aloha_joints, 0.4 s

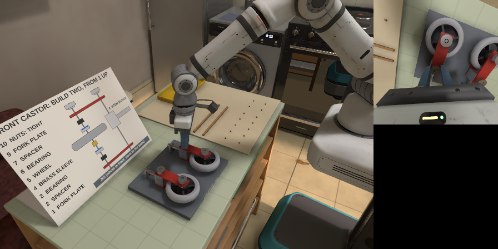R joints -44 44 85 0 51 -164, 499 431 884, 0 0 -100, -48 88 0, 25. Torso joints 480. Camera 87 975 1453, 48 -65 -59, -81 -59 -1
[-0.774, 0.768, 1.486, 0.004, 0.890, -2.868, 0.23, 0.480]

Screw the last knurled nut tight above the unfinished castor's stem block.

[-0.773, 0.768, 1.487, 0.006, 0.887, -2.136, 0.12, 0.480]
